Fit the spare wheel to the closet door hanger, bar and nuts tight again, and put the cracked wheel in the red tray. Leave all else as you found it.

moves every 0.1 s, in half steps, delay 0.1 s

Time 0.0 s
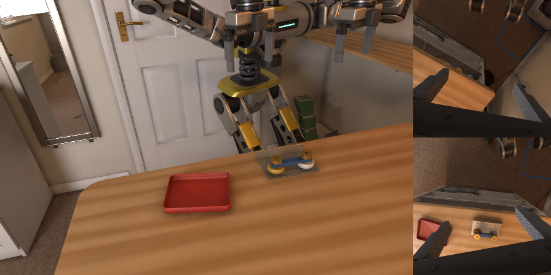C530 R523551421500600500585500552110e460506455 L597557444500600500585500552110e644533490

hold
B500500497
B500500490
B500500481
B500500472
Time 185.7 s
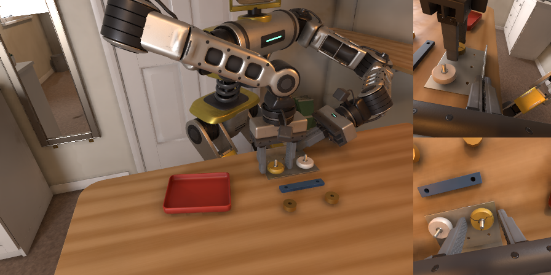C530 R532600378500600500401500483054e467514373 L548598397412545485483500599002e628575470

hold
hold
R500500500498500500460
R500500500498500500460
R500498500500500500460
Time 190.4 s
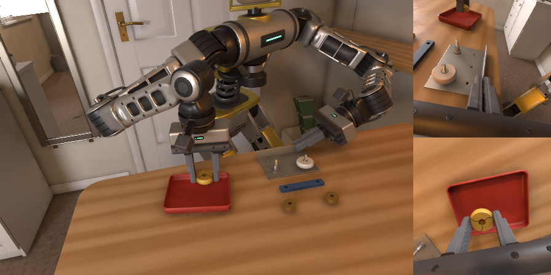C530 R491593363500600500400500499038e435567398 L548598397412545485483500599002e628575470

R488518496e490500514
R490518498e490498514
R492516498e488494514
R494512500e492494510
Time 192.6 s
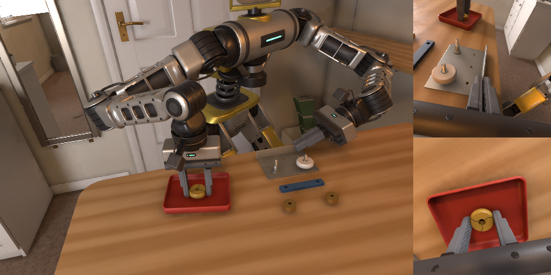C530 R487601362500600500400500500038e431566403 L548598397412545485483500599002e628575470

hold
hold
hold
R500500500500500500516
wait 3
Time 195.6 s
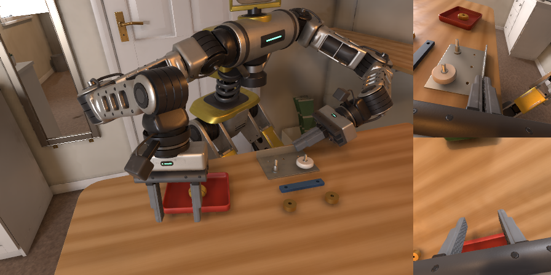C530 R481587329499599485400500506054e436554390 L548598397412545485483500599002e628575470

R492498444492502500500
R491498446492502500500
R490498446492502502500
R490500444492504502500
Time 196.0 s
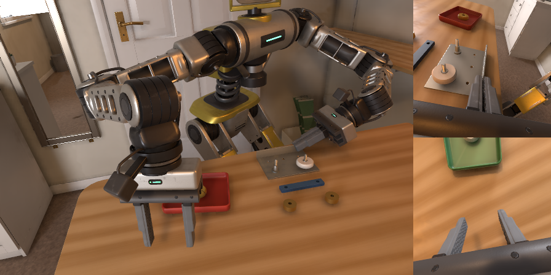C530 R479586317499598479400500507054e439549386 L548598397412545485483500599002e628575470

R490500444492502500500
R488500446494502500500
R488502446494504500500
R490504446492502500500
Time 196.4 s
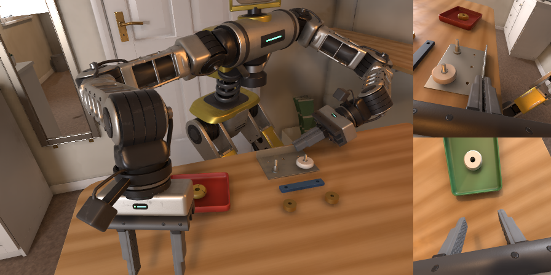C530 R476586305498597475400500509054e443543381 L548598397412545485483500599002e628575470

R490506446494502502500
R489508448496502502500
R489508448494502500500
R491508448494502500500
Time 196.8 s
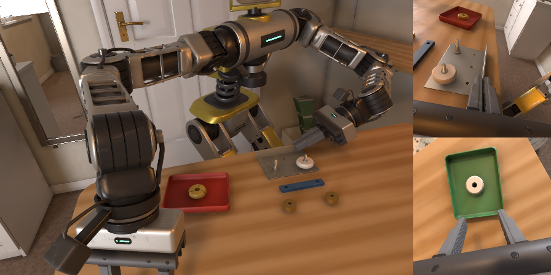C530 R473588293496596471401500511054e450536376 L548598397412545485483500599002e628575470

R493508452
R497512458498502500500e553482475
R501514466e551488477
R503516474498500500500
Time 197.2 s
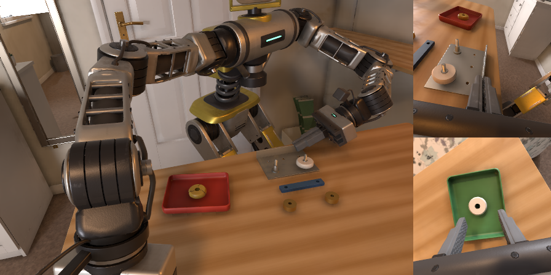C530 R472590282496595469401500513054e461532370 L548598397412545485483500599002e628575470

R502522482
R502520490
R502514492
R500508494
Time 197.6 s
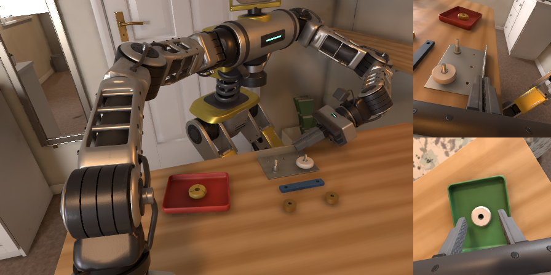C530 R472594278496595468401500513054e467533367 L548598397412545485483500599002e628575470

R500506498
hold
hold
hold
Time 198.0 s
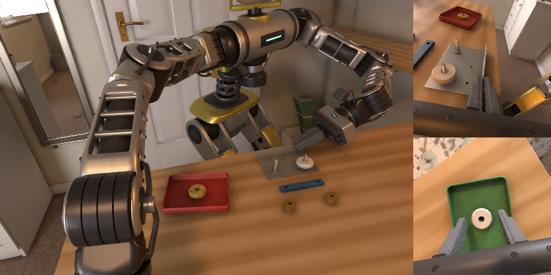C530 R472595277496595468401500513054e469534366 L548598397412545485483500599002e628575470

hold
R500502500
R502506500
R502508500
R502508500
R500508500
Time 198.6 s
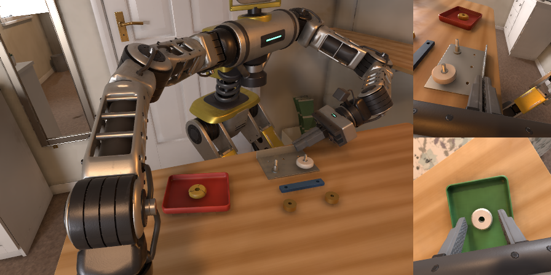C530 R472597277496595468401500513054e469533366 L548598397412545485483500599002e628575470

R500508500
R502508500498500502500
R502508500
R500508498500500500500
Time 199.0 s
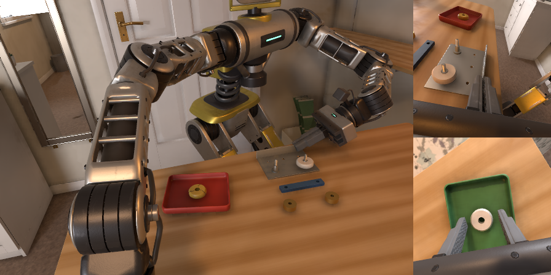C530 R473598277496594467401500513054e470533366 L548598396412545485483500599002e628575470

R500508498e516494496
R502506500e510494498
Re504496500
R500502500
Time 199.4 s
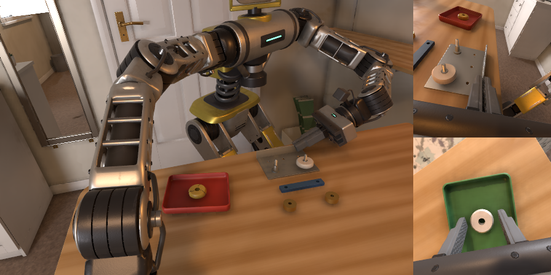C530 R473600277496594467401500513054e472532365 L548598397412545485483500599002e628575469

hold
hold
R500500500500500500460
R500500500500500500460
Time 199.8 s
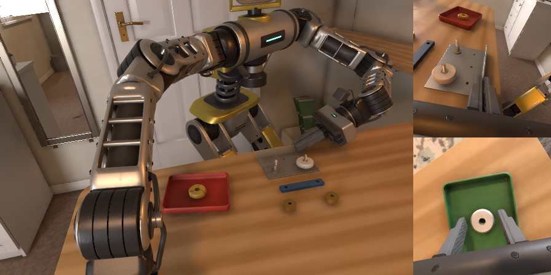C530 R473600277496594467401500513054e472532365 L548598397412545485483500599002e628575469

R500500500500500500461
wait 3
R500498500
R500496500
R500492500
